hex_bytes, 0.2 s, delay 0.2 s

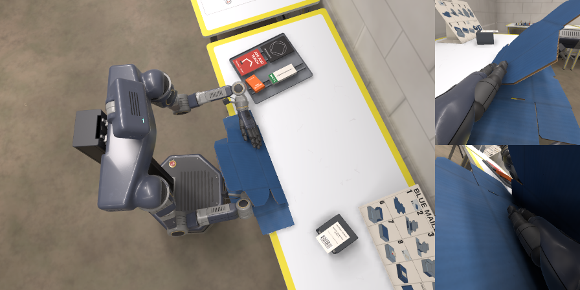R -2 1603 404, 8 92 39, 28 -40 87, 29, tips 55 104 74, 27 143 97, 5 153 102, -18 145 97, -40 122 86. L -52 1530 566, -36 74 -56, -68 21 70, 30, tips 55 -104 74, 27 -144 96, 4 -154 101, -18 -145 97, -41 -121 88. Base. Camera 2353, -10 94 33, 99 10 0

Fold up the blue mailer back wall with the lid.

800800800800800800D9C800800800800800800800800800800800800800800800800800800800800800B168008008008008008008008008008008008007FC822832800800800
